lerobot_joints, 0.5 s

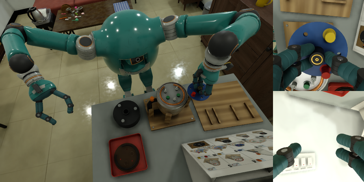R joints 103 131 -59 129 119 -36 -89, 478 -323 322, 75 39 -54, -46 89 0, 50, tips 0 -34 146, 12 33 147, -12 33 147. L joints 127 79 -69 103 -67 106 56, 469 236 262, -2 1 -100, 100 -3 -2, 12, tips 0 15 145, 12 -14 147, -12 -14 146. Torso joints 375. Base. Camera 745 -34 784, -54 1 -84, 19 97 -11
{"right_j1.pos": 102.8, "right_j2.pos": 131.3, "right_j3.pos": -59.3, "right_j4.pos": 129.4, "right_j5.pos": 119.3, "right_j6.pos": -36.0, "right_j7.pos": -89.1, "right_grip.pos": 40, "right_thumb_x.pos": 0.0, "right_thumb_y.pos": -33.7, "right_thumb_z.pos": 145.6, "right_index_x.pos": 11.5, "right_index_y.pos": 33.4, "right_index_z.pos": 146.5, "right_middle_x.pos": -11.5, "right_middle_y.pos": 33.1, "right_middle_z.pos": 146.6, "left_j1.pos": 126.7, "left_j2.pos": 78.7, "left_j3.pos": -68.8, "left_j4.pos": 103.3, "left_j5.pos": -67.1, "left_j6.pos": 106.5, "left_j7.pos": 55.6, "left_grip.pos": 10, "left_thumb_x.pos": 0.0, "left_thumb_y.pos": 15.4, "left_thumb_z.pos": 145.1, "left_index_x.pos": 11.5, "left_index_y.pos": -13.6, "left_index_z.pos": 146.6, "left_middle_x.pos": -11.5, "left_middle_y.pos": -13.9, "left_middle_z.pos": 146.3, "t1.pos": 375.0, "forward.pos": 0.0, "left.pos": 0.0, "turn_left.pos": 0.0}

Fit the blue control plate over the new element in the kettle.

{"right_j1.pos": 102.7, "right_j2.pos": 131.2, "right_j3.pos": -59.2, "right_j4.pos": 129.5, "right_j5.pos": 119.1, "right_j6.pos": -35.9, "right_j7.pos": -89.0, "right_grip.pos": 39, "right_thumb_x.pos": 0.0, "right_thumb_y.pos": -33.8, "right_thumb_z.pos": 145.5, "right_index_x.pos": 11.5, "right_index_y.pos": 33.3, "right_index_z.pos": 146.9, "right_middle_x.pos": -11.5, "right_middle_y.pos": 32.7, "right_middle_z.pos": 146.6, "left_j1.pos": 129.3, "left_j2.pos": 68.7, "left_j3.pos": -68.3, "left_j4.pos": 110.4, "left_j5.pos": -63.4, "left_j6.pos": 102.3, "left_j7.pos": 74.5, "left_grip.pos": 0, "left_thumb_x.pos": 0.0, "left_thumb_y.pos": 0.7, "left_thumb_z.pos": 139.0, "left_index_x.pos": 11.5, "left_index_y.pos": -1.4, "left_index_z.pos": 141.7, "left_middle_x.pos": -11.5, "left_middle_y.pos": -3.4, "left_middle_z.pos": 142.7, "t1.pos": 375.5, "forward.pos": 0.0, "left.pos": 0.0, "turn_left.pos": 0.0}
